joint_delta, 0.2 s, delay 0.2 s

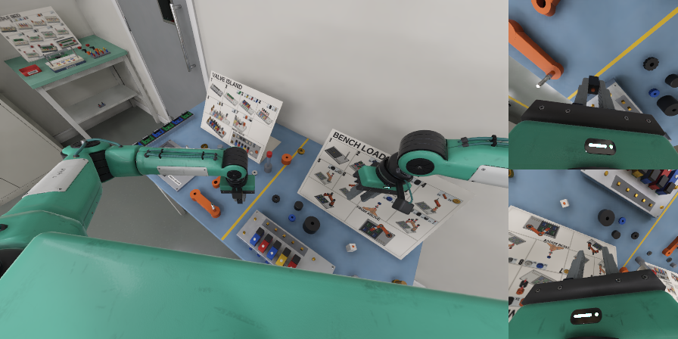R joints 108 64 -122 133 87 -65 -117, 423 -255 229, 4 15 -99, -7 99 14, 34. L joints 62 36 -89 118 63 -87 90, 438 107 98, 0 0 -100, 13 -99 0, 19. Torso joints 752. Base. Camera 127 9 713, 58 8 -81, 14 -99 0

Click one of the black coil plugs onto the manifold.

R571577522382584407555500 L518343439495490479385491 T499 B500500500
